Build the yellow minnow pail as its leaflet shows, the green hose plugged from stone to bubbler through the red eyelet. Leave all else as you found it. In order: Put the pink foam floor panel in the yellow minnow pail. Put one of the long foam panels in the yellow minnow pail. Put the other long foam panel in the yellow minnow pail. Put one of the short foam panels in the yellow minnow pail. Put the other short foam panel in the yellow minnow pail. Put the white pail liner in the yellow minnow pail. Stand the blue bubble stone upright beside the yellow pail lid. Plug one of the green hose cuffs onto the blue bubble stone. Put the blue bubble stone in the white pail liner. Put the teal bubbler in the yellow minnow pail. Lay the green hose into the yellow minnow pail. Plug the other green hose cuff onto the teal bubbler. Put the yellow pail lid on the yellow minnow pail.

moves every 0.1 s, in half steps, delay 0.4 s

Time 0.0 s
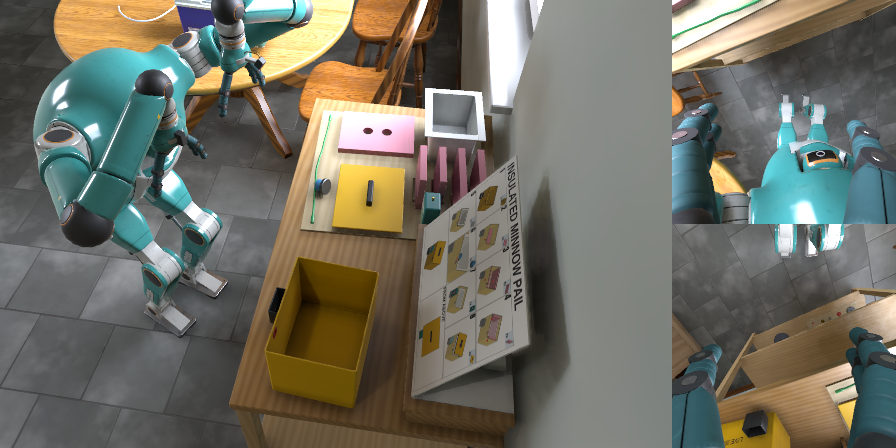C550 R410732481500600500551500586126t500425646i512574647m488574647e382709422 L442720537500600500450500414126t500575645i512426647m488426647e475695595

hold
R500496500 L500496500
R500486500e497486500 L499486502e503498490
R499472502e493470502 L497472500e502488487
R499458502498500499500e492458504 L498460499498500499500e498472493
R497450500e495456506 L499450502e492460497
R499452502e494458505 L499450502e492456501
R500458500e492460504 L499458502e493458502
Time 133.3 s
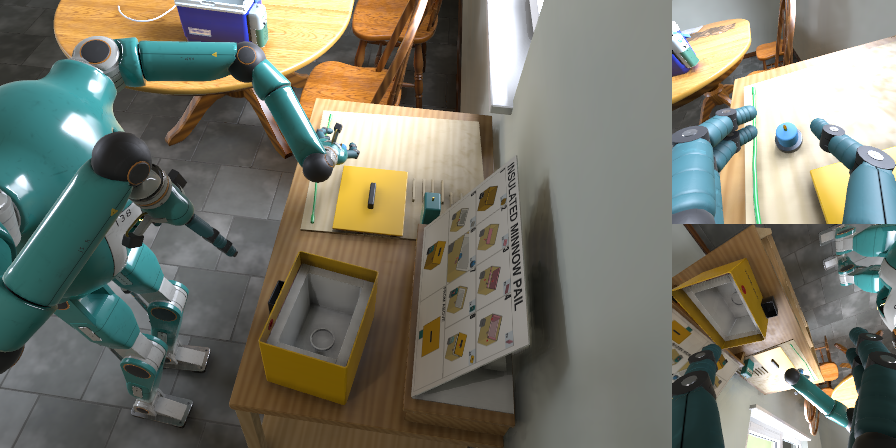C550 R443680394516595527414500550126t500425646i512574647m488574647e388665335 L504758537522545586592521466054t500536646i512465646m488465647e449693534

L435480503468480496500
L425488506467480497500
L421488508467480497500
L421488508468480496500
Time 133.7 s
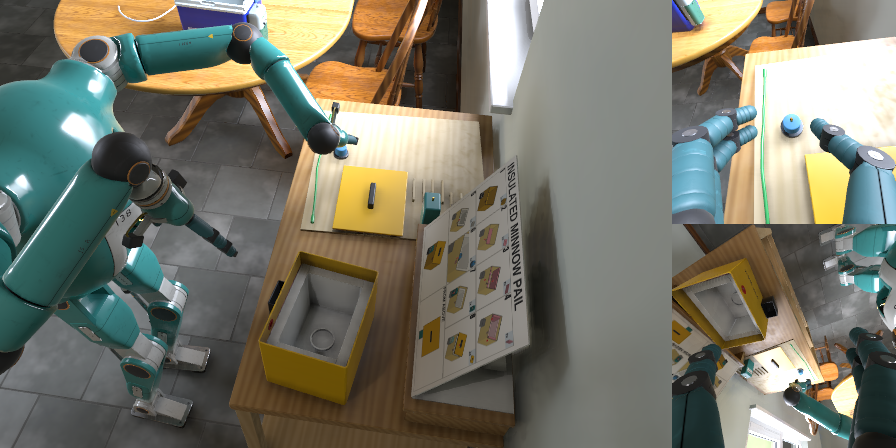C550 R443680394516595527414500550126t500425646i512574647m488574647e388665335 L501750535512562577596512476054t500536646i512465646m488465647e447684541

L420488510468478496500
L418490508467478497500
L418490508467480497500
L418490508467480497500
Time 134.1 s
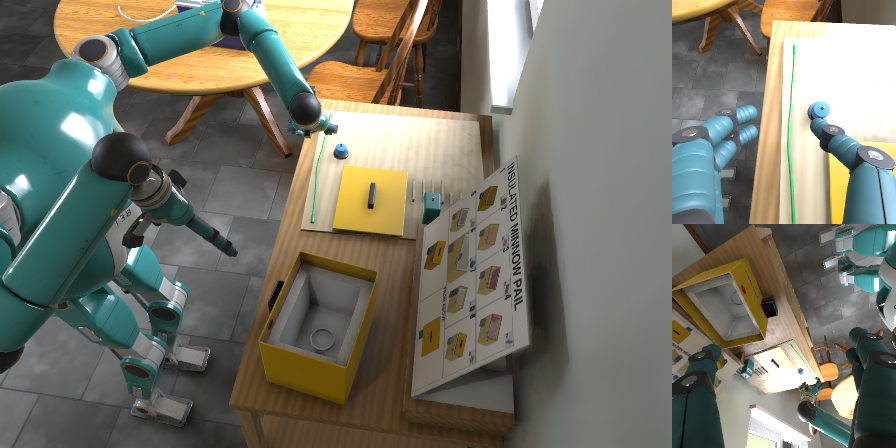C550 R443680394516595527414500550126t500425646i512574647m488574647e388665335 L485746535504581559599503489054t500536646i512465646m488465647e440677557

L418490508467480497500
L420490507467480497500
L421490508467480497500
L424490508468480496500
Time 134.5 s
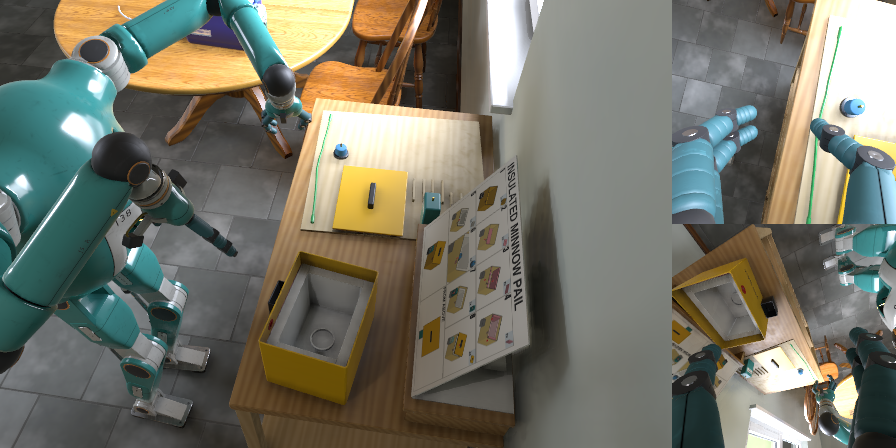C550 R443680394516595527414500550126t500425646i512574647m488574647e388665335 L467744536500592538600498504054t500536646i512465646m488465647e427673574

L438492506474484498500
L455494503481490498500
L476498502490494500500
L492500501
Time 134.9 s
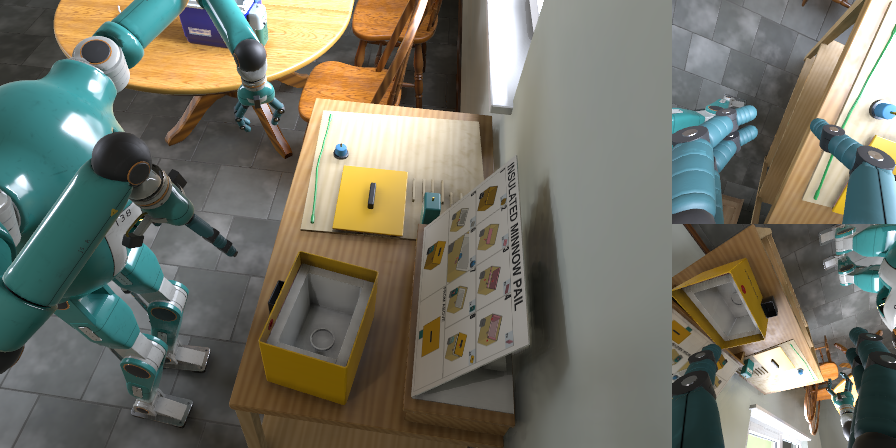C550 R443680394516595527414500550126t500425646i512574647m488574647e388665335 L450742537499599515598498519054t500536646i512465646m488465647e408668588

hold
hold
hold
B503499494
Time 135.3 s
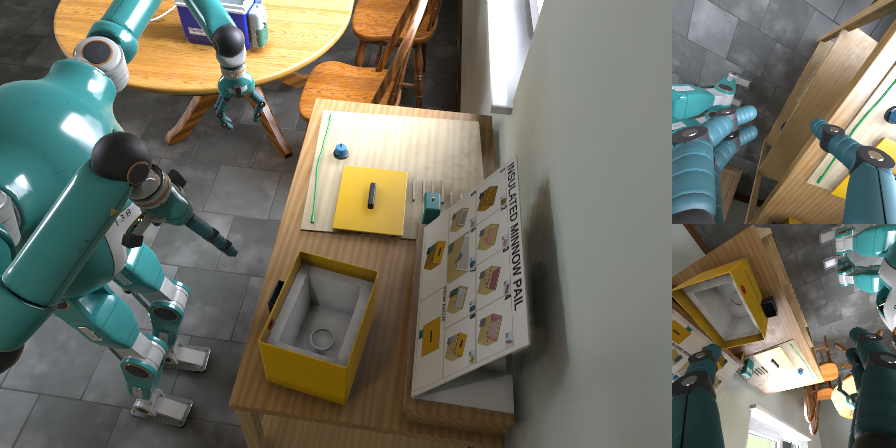C550 R443680394516595527414500550126t500425646i512574647m488574647e388665335 L440740537501600500596499528054t500536646i512465646m488465647e393665593

B510498481
B519496465
B528494450
B534492439
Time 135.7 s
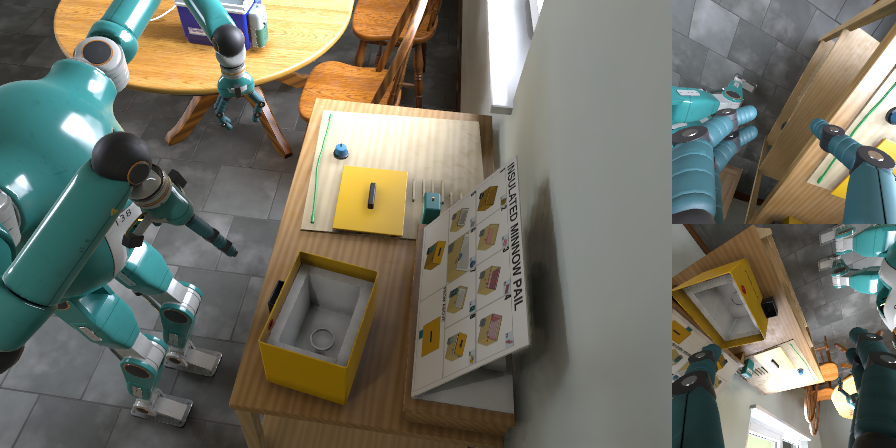C550 R443680394516595527414500550126t500425646i512574647m488574647e388665335 L440740537500600500596499528054t500536646i512465646m488465647e393665593

B537491432
B537491432
B535491435
B531493443
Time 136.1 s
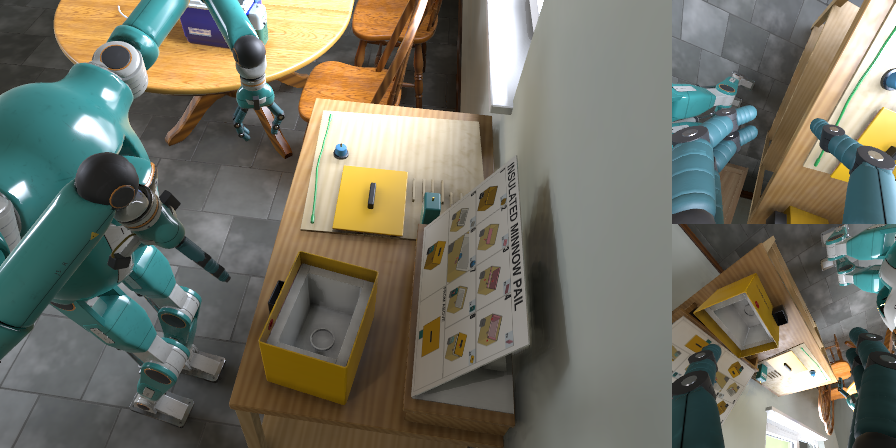C550 R443680381519595525420500560126t500425646i512574647m488574647e382665330 L456740523501600500599499517054t500536646i512465646m488465647e412665586

B524495454
B516496470
B507498487
hold
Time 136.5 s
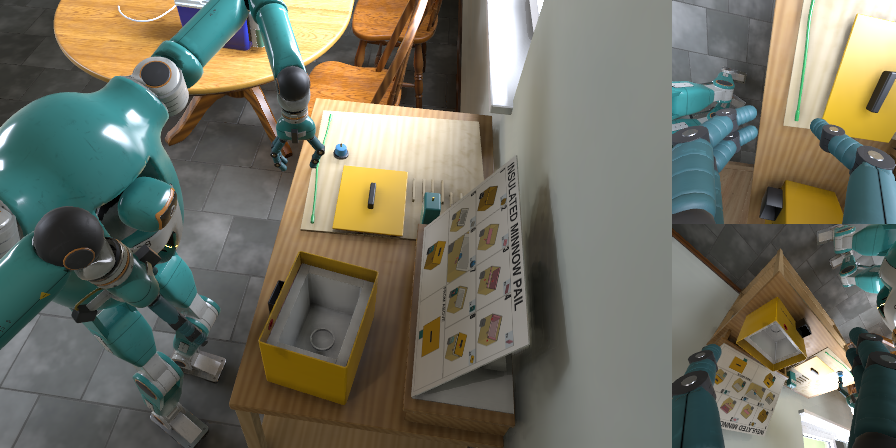C550 R440680357523595521434500575126t500425646i512574647m488574647e370665319 L481740493500600500600500497054t500536646i512465646m488465647e451665564

hold
hold
hold
L501500498
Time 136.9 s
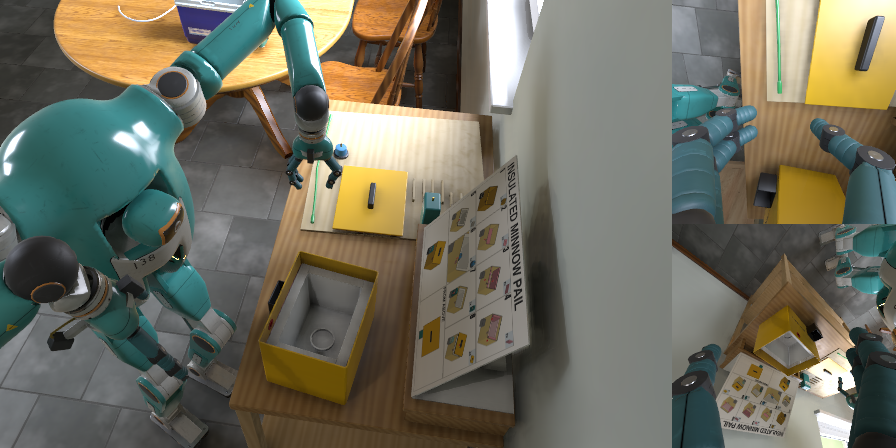C550 R437681348525595519440500580126t500425646i512574647m488574647e363665315 L489740481500600500599500489054t500536646i512465646m488465647e468665551

hold
hold
hold
hold
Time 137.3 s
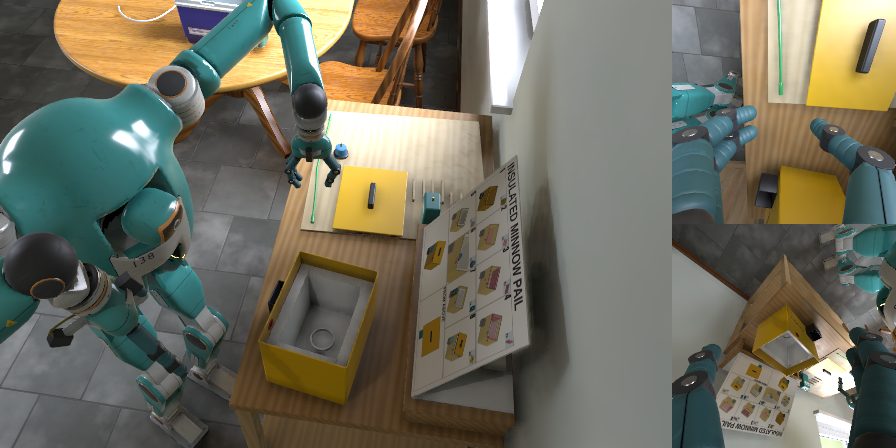C550 R437681348525595519439500580126t500425646i512574647m488574647e363665315 L488740482500600500599500489054t500536646i512465646m488465647e467665551

hold
Lt500505501i500496501m500496501
Lt500517503i500485503m500484503
Lt500529502i500470502m500472502
Lt500531500i500468500m500471500
Lt500524497i500478498m500475497
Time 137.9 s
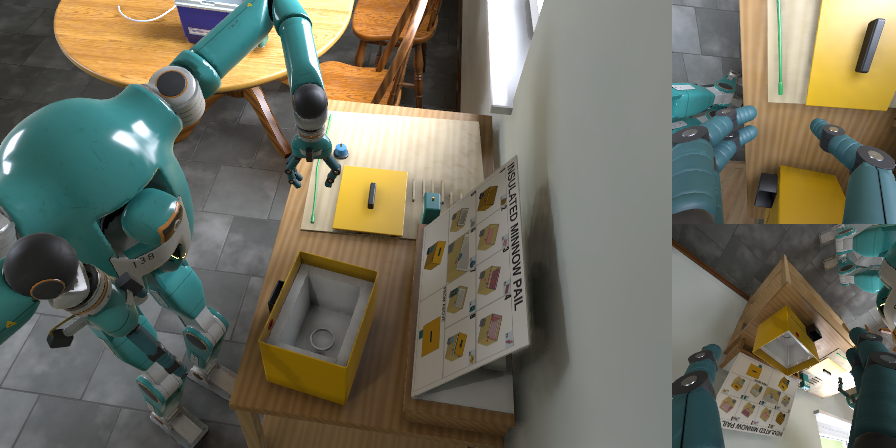C550 R437680348525595519439500580126t500425646i512574647m488574647e363665315 L488740482500600500599500489054t500536646i512465646m488464647e467665551

Li500487497
Lt500507498i500494498
Lt500503499
L500502500t500497500i500503500m500502500
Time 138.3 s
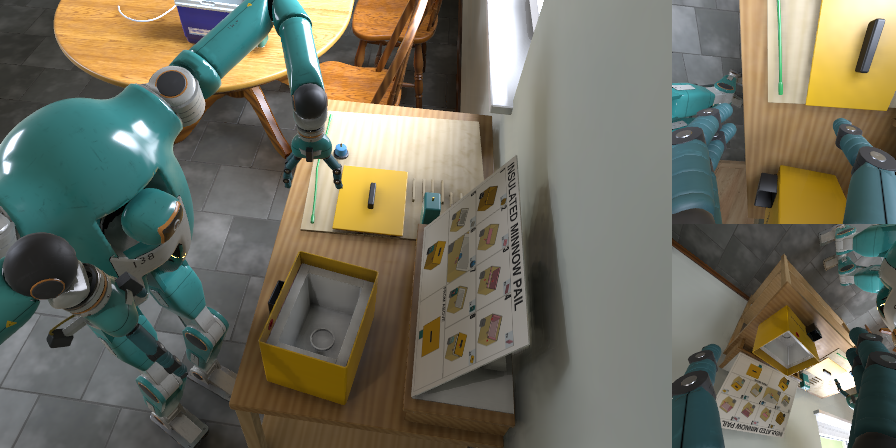C550 R437680348525595519439500580126t500425646i512574647m488574647e363665315 L488740482501600500599500489113t500566648i512435649m488437649e467665551

L500516500t500488500i500512500m500511500
L497534500t500488500
L496548502t500490499i500511499m500510499
L496558502t500493499i500510499m500509499
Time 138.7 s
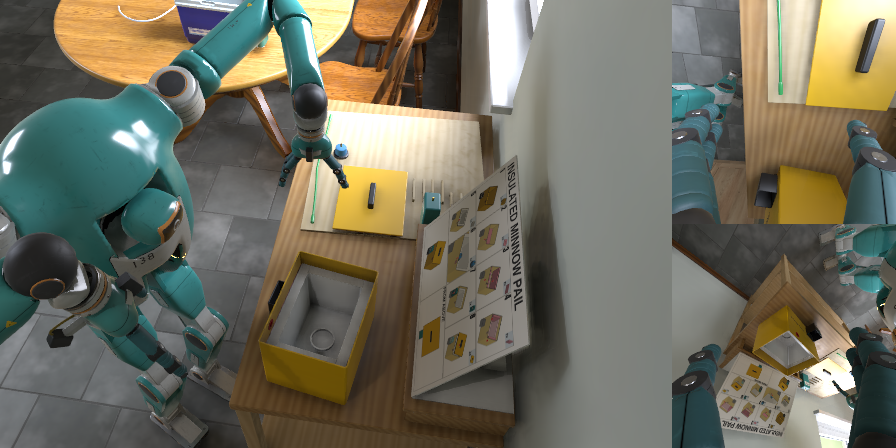C550 R437680348525595519439500580126t500425646i512574647m488574647e363665315 L488740482501600500599499489126t500575646i512427647m488427647e467665551

L496562502t500494500i500511500m500510500
L496562502t500494500i500512500m500511500
L499552502t500494500i500513497m500512500
L497542500t500493500i500512494m500511498
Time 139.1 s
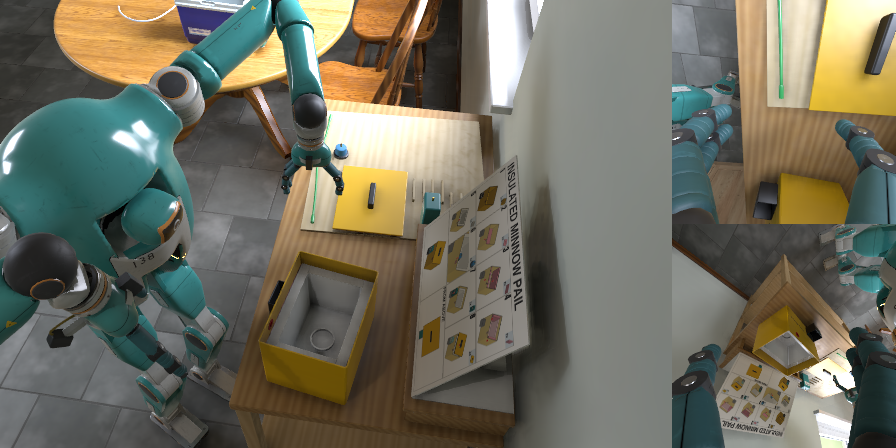C550 R437680348525595519439500580126t500425646i512574647m488574647e363665315 L488748482500600500599500489105t500562646i512441647m488439647e469666551

L497524500t500492500i500513488m500511493
Lt500492500i500512487m500512487
Lt500491497i500511490m500512486
Lt500491493i500503495m500510490
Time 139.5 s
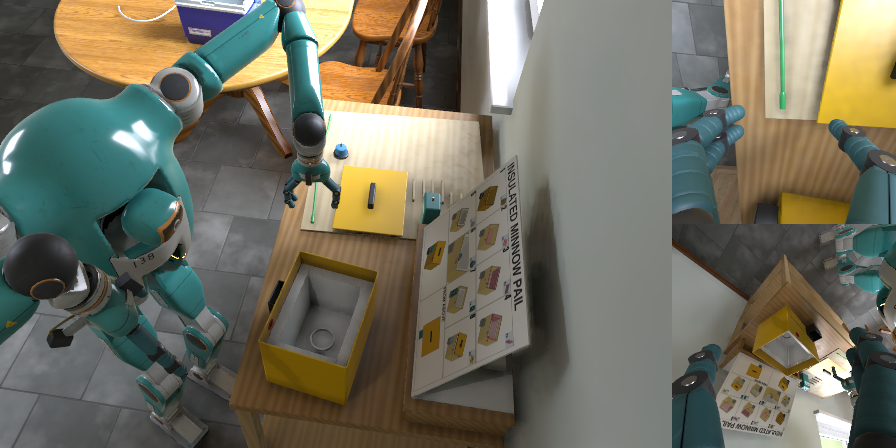C550 R437680348525595519439500580126t500425646i512574647m488574647e363665315 L487760482500600500599500489084t500555646i512455645m488452647e472670549

Lt500491490i500502498m500503495
Lt500488486i500501499m500503498
Lt500489490
Lt500494499i500503499m500504499
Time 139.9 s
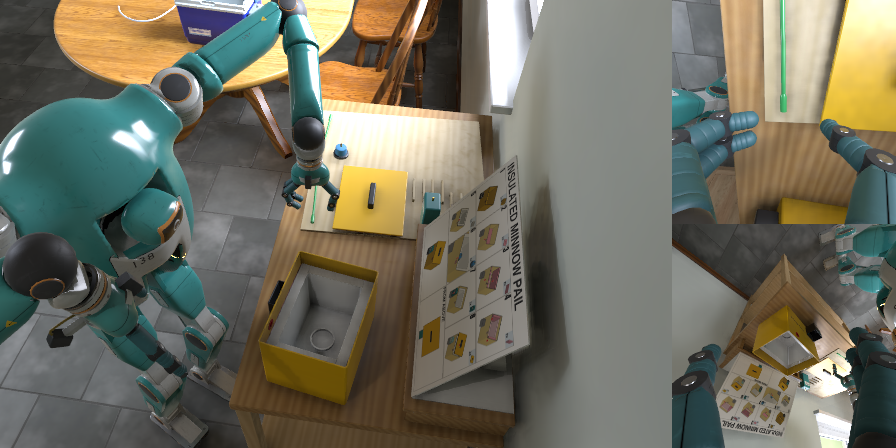C550 R437680348525595519439500580126t500425646i512574647m488574647e363665315 L487762482501600500599500489059t500545644i512470632m488467634e473672548

Lt500506506i500501500m500501500
Lt500503501
Lt500499496
Lt500495494
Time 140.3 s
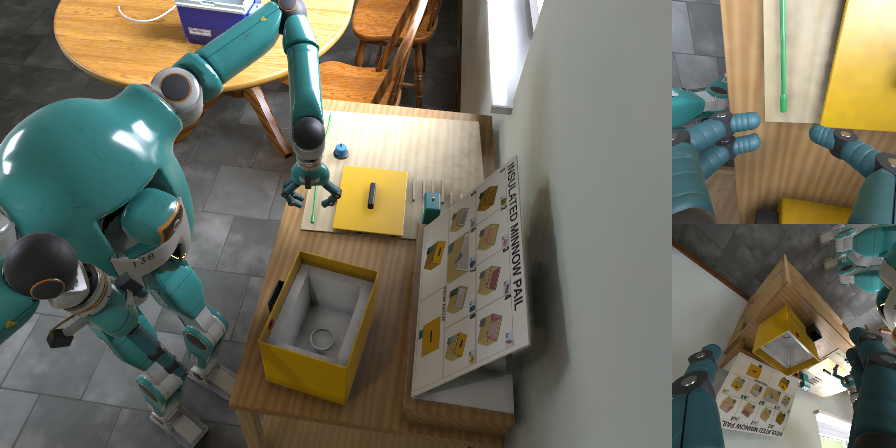C550 R437680348525595519439500580126t500425646i512574647m488574647e363665315 L487762482500600500599500489043t500531631i512471631m488471630e473672548

L500504503t500490496i500506500m500506500
L500512507499498494500t500490499i500512500m500512500
L499522512498496489500t500488500
L498526513498496486500t500499499i500501499m500501499
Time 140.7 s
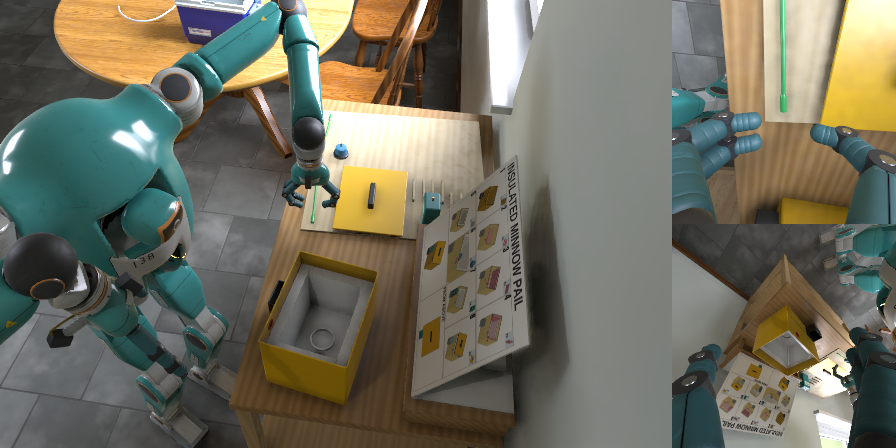C550 R437680348525595519439500580126t500425646i512574647m488574647e363665315 L487762482501600500599500489043t500532632i512472630m488472630e473672548

L499528514498496486500t500504500i500501500m500499500
L499530514499496484500t500501500i500502500m500502500
L499530514498496486500t500497500
L497528510497498490500t500494500
